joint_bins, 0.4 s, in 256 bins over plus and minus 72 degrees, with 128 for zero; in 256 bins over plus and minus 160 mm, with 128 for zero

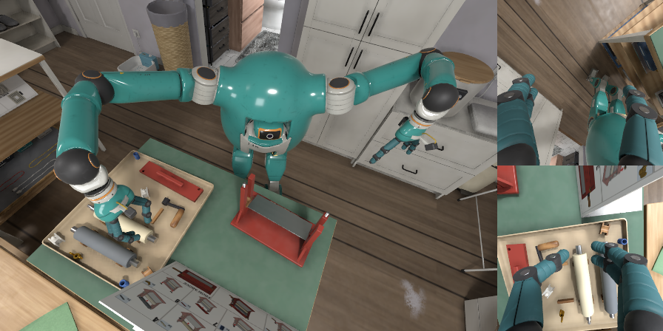R joints 111 88 -79 88 115 -81 52, 548 -336 163, 13 26 -96, 90 -44 0, 32, tips 0 -25 145, 12 24 146, -12 24 146. L joints 114 137 -73 136 -61 98 -38, 240 420 182, 0 0 -100, 42 -91 0, 126, tips 0 75 145, 12 -74 147, -12 -74 147. Torso joints 425. Base. Camera 767 -62 782, -59 0 -81, -6 100 5

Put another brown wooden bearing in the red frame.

121 121 124 117 126 144 138 67 128 128 128 128 128 128 128 128 128 128 128 128 128 128 128 128 255 128 128 128 128 128 128 128 128 128 128 128 128 128
